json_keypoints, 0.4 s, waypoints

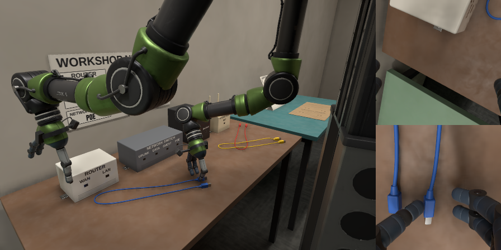R 329 -139 26, -4 -3 -100, 81 -59 -1, 31, tips 0 -25 145, 12 24 147, -12 24 147. L 640 222 175, 34 0 -94, -94 0 -34, 126, tips 0 75 145, 12 -74 147, -12 -74 147. Base. Camera 27 560 514, 42 -84 -35, -90 -44 0
{"right": {"points": [333.9, -135.9, 146.4, 308.6, -124.2, 26.8, 350.1, -154.6, 26.1], "thumb": [0.0, -24.8, 145.0], "index": [11.5, 23.8, 146.9], "middle": [-11.5, 23.8, 146.9]}, "left": {"points": [599.2, 222.3, 288.0, 571.3, 222.0, 150.3, 708.7, 222.1, 200.0], "thumb": [0.0, 75.2, 145.4], "index": [11.5, -74.1, 146.5], "middle": [-11.5, -74.1, 146.5]}, "base": [0.0, 0.0, 0.000]}

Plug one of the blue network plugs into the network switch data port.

{"right": {"points": [339.3, -142.1, 149.8, 314.0, -130.5, 30.3, 355.4, -160.8, 29.6], "thumb": [0.0, -25.0, 145.1], "index": [11.5, 23.4, 146.4], "middle": [-11.5, 23.4, 146.4]}, "left": {"points": [599.0, 222.1, 288.1, 571.2, 221.9, 150.4, 708.5, 222.0, 200.1]}, "base": [0.1, 0.0, 0.000]}
